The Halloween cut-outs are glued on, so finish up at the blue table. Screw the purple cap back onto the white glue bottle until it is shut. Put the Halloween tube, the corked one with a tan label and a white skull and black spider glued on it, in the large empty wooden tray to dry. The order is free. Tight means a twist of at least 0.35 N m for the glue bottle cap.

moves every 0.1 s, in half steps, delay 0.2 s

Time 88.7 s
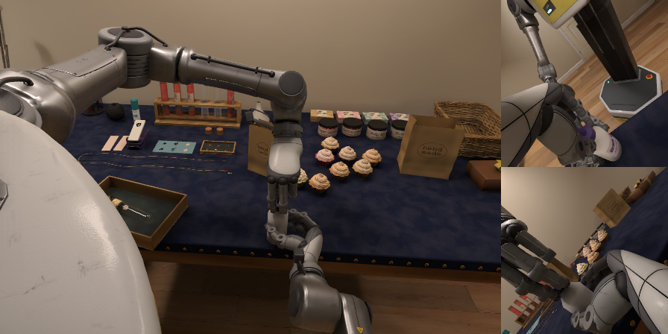C534 R524649410437507578578500563039t514520634i526575635m507576635r489576631e546643270 L521636410505600496510503599017t515471634i526438635m504438635r489453560e442562430

Rt500535490 Lt498471489
Rt500535490 Lt498471489
Rt500535489m499493498 Lt498471489
Rt500535489 Lt498471489
Rt500535490 Lt497471490
Rt500535490 Lt497471490
Rt500535490 Lt497471490
Rt500535490 Lt497471489
Rt500535490 Lt497471489
Rt500535490 Lt497471489
Rt500535490 L500496496500506500500t496471489
Rt500535490 L500496498500512500500t496471489i496519491
Rt500535490 L500496498502516500500t496471489
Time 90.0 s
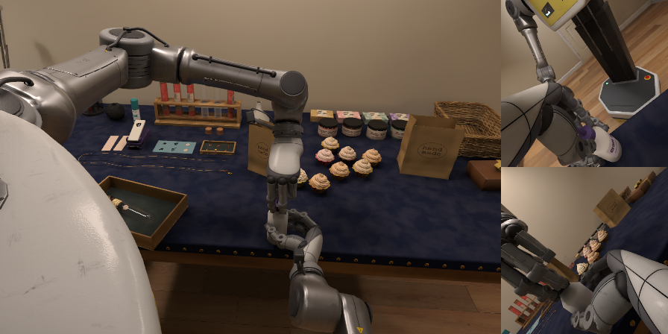C534 R524649410437507578578500563039t514520634i526575635m507576635r489576631e547643270 L521636410505600496512503599017t515471633i526438635m504438635r489453560e443562430

Rt500535489 L500496498502516500500t496471490i495518492m501517492
Rt500535489 L498496498500514500500t496471490
Rt500535490m500493499r499495499 Lt496471490m502517491
Rt500535490 L500496498t495472490m502518490
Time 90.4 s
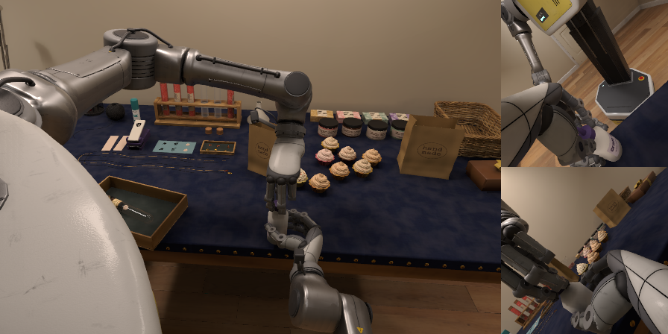C534 R524649410437507578578500563039t514520634i526575635m507576635r489576631e547643270 L521636410504600496520503598015t515470633i528440634m504437636r489453560e445563430

Rt500535489 Lt495472490m502517491
Rt500534489i498483495m500492498 Lt495470489i497515493m499517492
Rt500534489 L500496498502506500500t495470489m498516492e514494499
Rt500534490i498482495e516490505 L500496498502510500500t495469489m497515493
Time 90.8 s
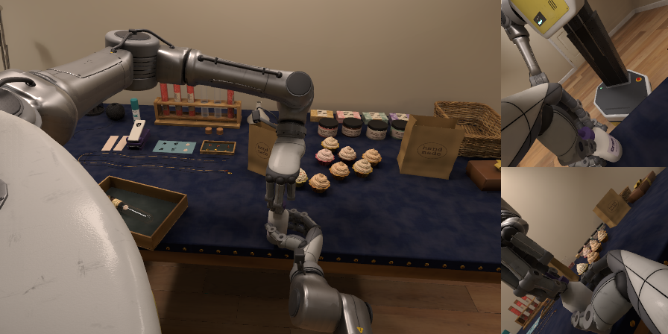C534 R524648410437507578578500563039t514521634i526576635m507576636r488576631e547643270 L521636410504600495523504597017t515471634i525441634m508436636r489453560e445563430

Rt500533490 L500496498500514500500t495470489i497514494
Rt500533490 L500498498500516500500t495470489m498517492
Rt500533490 L500500498502512500500t495470489
Rt500533489 Lt495470489
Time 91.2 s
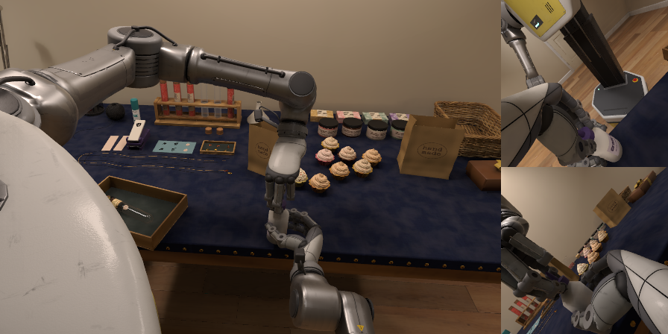C534 R524648410437507577578500563039t514521634i525576635m507577636r488577631e547643270 L521636410504600495528504596017t515471633i525441634m508436637r489453560e447562430

Rt500533490 L500498498500504500500t495471490m500518491
Rt500533490 Lt494471489m500519490
Rt500533490 Lt496473491i499514494m500518491
Rt500533490 Lt497486496i500507497m499509496
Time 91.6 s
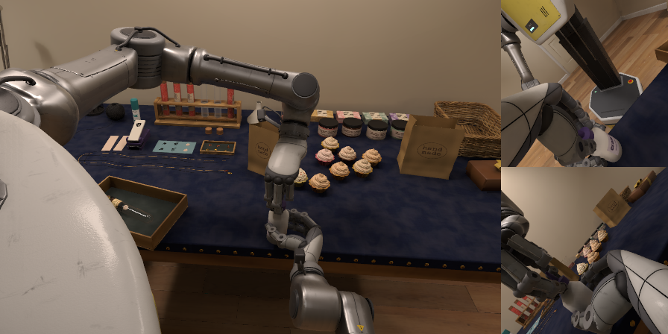C534 R524648410437507577578500563039t514521634i525576635m507577636r488577631e547643270 L521636410504600495533503594017t515471633i524440635m506436637r489453560e448562429

Rt499533490 Lt500499500i499500500m499500500
Rt499533490r501494498 Lt500500499i499499500m499500500
Rt499533490 Lt500501500i499499500m499499500
Rt499533489 Li500499500
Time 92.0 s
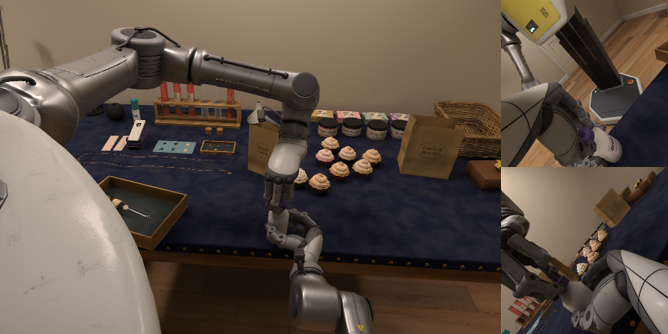C534 R524649410437507577578500563039t514521634i525576635m507577636r488577631e547643270 L521636410504600495533504594017t515472633i525440634m508435637r489453560e448562429

Rt499533489r500495499 Lt500501500m499499499
Rt499533490 Lt499504500i499495500m499495499r500501501
Rt499533490 Lt499507500i500487499m500487498r500502505
Rt499533490 Lt499509500i500484499m500486499r500503507
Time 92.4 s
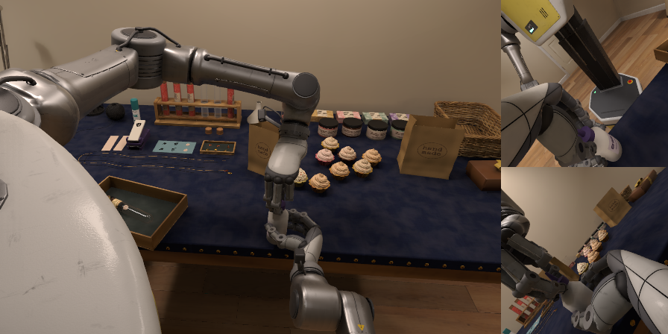C534 R524649410437507577577500564039t514521634i526576635m507577636r489577631e548643270 L521636411504600495534503594023t515474633i524437635m506433637r489453560e449562429

Rt499533490 Lt499509501i501482500m501488500r500503507
Rt499533490 Li501490501r500501506
Rt499533490 Lt500502500i501496501m501497500
Rt499533490 Lt500498500r500500503
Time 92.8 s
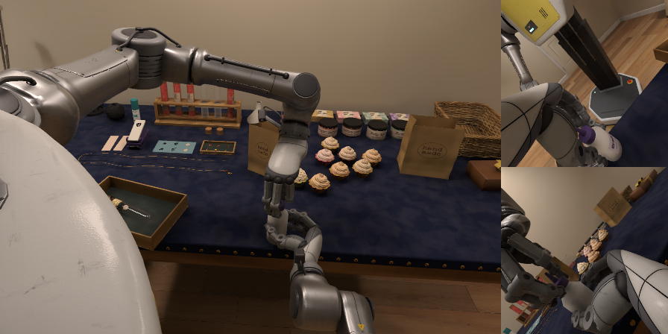C534 R523649410436507577577500564039t514521634i526576635m507577636r489577631e548642270 L521636411504600495534503594047t513483634i524421634m506419635r489456567e449562429

Rt499533490
Rt499533490 Lt500497500
Rt499533490
Rt499533490
Rt499533490m499491497
Rt499533490 L500490496
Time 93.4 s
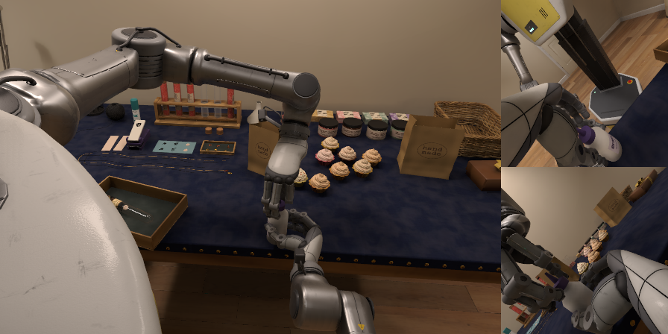C534 R524649410436507577577500564039t514521634i526576635m507577636r489577631e548642270 L521636411504600495534503594050t513482634i525417635m507416635r489457571e449562429

Rt499533490 L500478496
Rt499533490 L500464498
Rt499533490 L498454498
Rt499533490 L498446498
Rt499533490 L500438496
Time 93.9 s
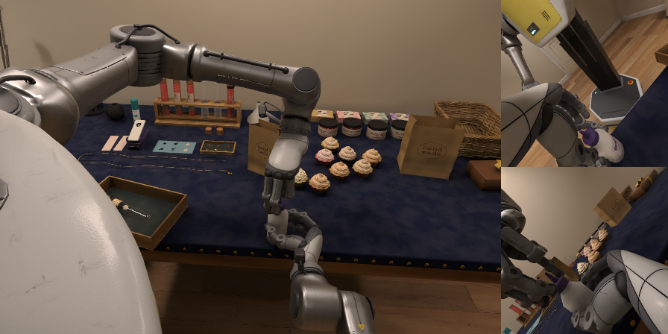C534 R524649410436507577577500564039t514521634i526576635m507577636r489577631e548642270 L521632410504600495534503594049t513482634i525417635m507416635r489457571e448560430

Rt499533490 L502436494
Rt499533490 L504436496
Rt499533490 L502440498e506470498
Rt499533490 L500448498
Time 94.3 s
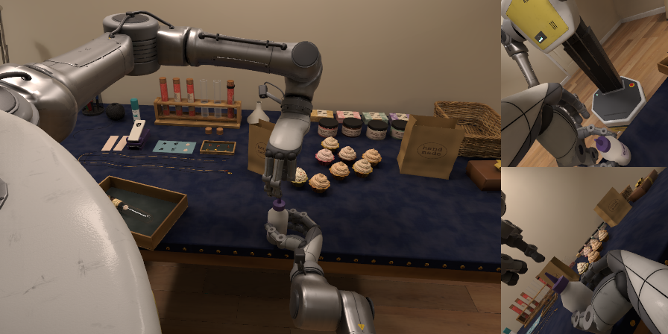C534 R524649410436507577577500564039t514521634i526576635m507577636r489577631e548642270 L521620410504600495534503594049t513482634i525417635m507416635r489457571e447555430

Rt499533490 L500456498
Rt499533490 L498466498
Rt499533490 L500476498
Rt499533490 L500488496
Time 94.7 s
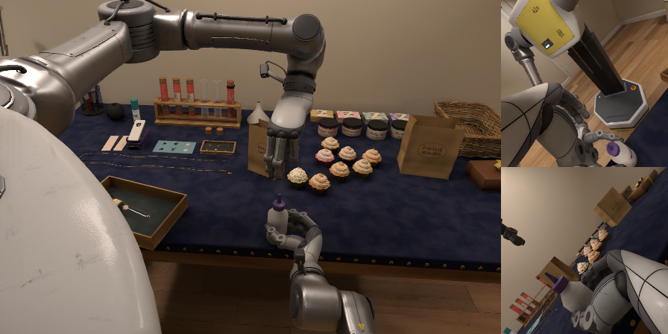C534 R523649410436507577577500564039t514521634i526576635m507577636r489577631e549641270 L521609410504600495534503594049t513482634i525417635m507416635r489457571e446549430

Rt499533490
Rt499533490m500491497
Rt499533490
Rt499533490
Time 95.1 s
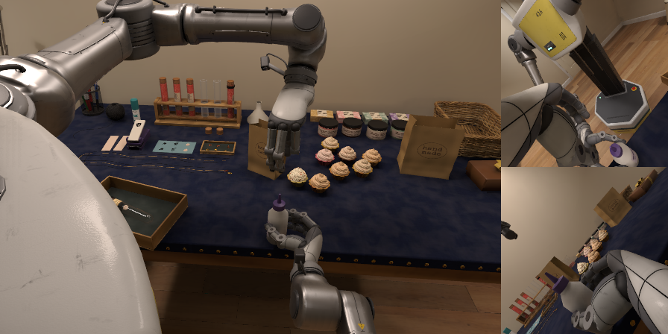C534 R524649410436507577577500564039t514521634i526576635m507577636r489577631e549641270 L522606410504600495534503594049t513482634i525417635m507416635r489457571e446548430

Rt499533490
Rt499533490 L498500498
Rt499533490
Rt499533490
Rt499533490
Rt499533490
Rt499524494i498487497m500494498r500496499
Rt499507499i499496499m500498499r500499500
Rt500499500i500501500m500501500r500501500
hold
Ri500501500m500501500r500501500
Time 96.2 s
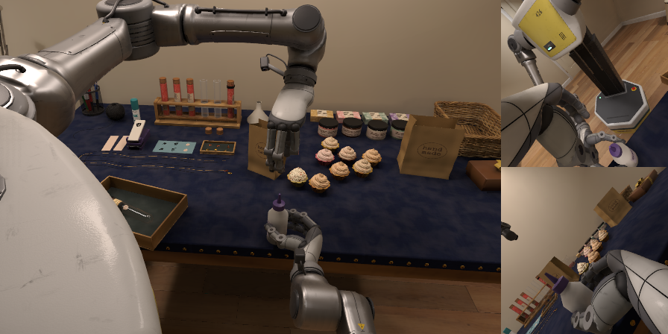C534 R524649410436507577577500564040t514520634i525576635m507577635r489577631e549641270 L521607411504600495534503594049t513482634i525417635m507416635r489457571e446548430

Rt500500499i500501500m500501500r500501500
Rt500498500i500503500m500504500r500504500
Rt499495500i500507500m500507500r500507500
Rt499493500i500510500m500509500r500510500
Rt499492500i500511500m499510500r500511500
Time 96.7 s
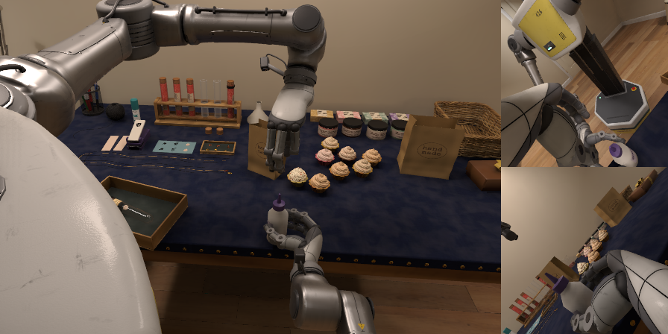C534 R524649410436507577577500564046t513518634i525580635m507580636r489581631e549641270 L521607411504600495534503594049t513482634i525417635m507416635r489457571e446548430

Rt499492500i500511500m499510500r500511500
Rt498491500i499511500m500511500r500511500
Rt498490500i499511500m500511500r500511500
Rt499491500i500509500m500509500r500509500
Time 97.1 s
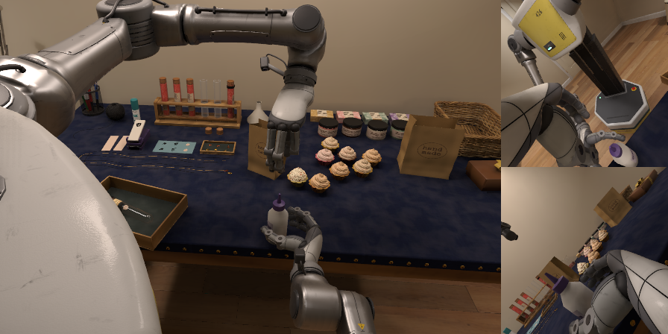C534 R524649410436507577577500564066t512510634i525591635m506591636r489592631e549641270 L521607411504600495534503594049t513482634i525417635m507416635r489457571e446548430

Ri500505500r500505500
hold
hold
hold
hold
